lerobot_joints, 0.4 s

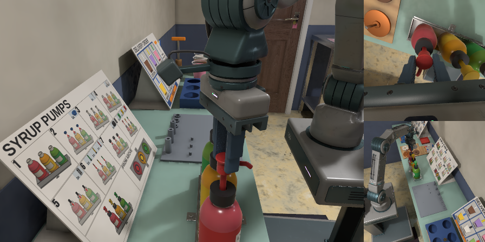R joints -52 29 -6 77 4 73 20, 437 439 1034, 0 0 -100, 42 -91 0, 29. Torso joints 455. Camera 471 778 1265, 9 -89 -45, -100 -10 0
{"j1.pos": -51.8, "j2.pos": 28.5, "j3.pos": -6.1, "j4.pos": 77.4, "j5.pos": 3.8, "j6.pos": 73.4, "j7.pos": 20.4, "grip.pos": 26, "t1.pos": 455.3}

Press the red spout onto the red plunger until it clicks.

{"j1.pos": -51.8, "j2.pos": 28.7, "j3.pos": -6.0, "j4.pos": 77.6, "j5.pos": 3.8, "j6.pos": 73.0, "j7.pos": 20.5, "grip.pos": 0, "t1.pos": 455.1}
